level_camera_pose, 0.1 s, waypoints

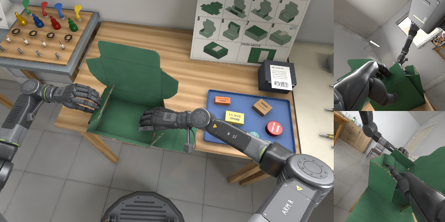R -65 728 301, -42 91 7, -87 -42 24, 0, tips 56 104 74, 21 88 126, 8 89 127, -12 91 122, -32 97 106. L -278 643 347, 80 58 -16, -57 81 11, 56, tips 15 -12 124, 21 -82 125, 4 -84 126, -13 -82 122, -27 -85 109. Base. Camera 1528, -1 89 46, 100 1 0
R484682325458591507413458524000t500500500i500500500m500500500r500500500l500500500 L431661337580558484443581511056t500500500i500500500m500500500r500500500l500500500 B500500500

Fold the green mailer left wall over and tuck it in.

R483683325459591504412459524000m493498497l500501499 L429663339576561480440579515055m501502500 B500501500
